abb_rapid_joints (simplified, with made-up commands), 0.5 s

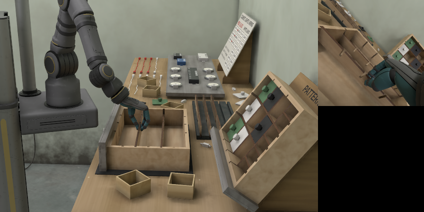R joints 60 15 -13 128 77 37 -118, 274 -325 72, 8 -2 -100, 95 -31 8, 0, tips 12 33 104, 17 45 105, 3 45 105. Torso joints 530. Base. Camera -85 -1601 593, 30 90 -32, 95 -31 1
MoveAbsJ [60.0,14.8,-12.9,127.9,77.1,36.8,-118.1], v10, fine, tool0;
g_MoveTo 0.0;
Set_thumb [12.3,33.3,103.7];
Set_index [17.4,45.1,105.0];
Set_middle [2.8,45.2,105.1];
Set_torso [530.0];
Set_base [0.0,0.0,0.0];

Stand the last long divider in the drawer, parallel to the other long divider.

MoveAbsJ [60.6,17.3,-12.4,128.0,80.9,36.5,-122.5], v30, fine, tool0;
Set_thumb [17.4,69.3,79.8];
Set_index [15.8,18.2,88.0];
Set_middle [4.6,30.6,96.2];
